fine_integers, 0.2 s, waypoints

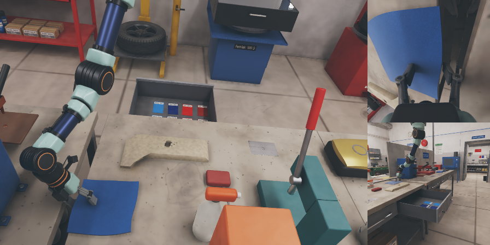R 379 -279 167, 18 37 -91, -41 -81 -41, 65. Base. Camera 930 -279 1001, -64 39 -66, 44 89 11
37901,-27867,16719,-26524,6278,-1311,6479,0,0,0

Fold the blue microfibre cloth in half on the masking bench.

37636,-28291,17119,-26550,6291,-1286,6417,-19,7,0
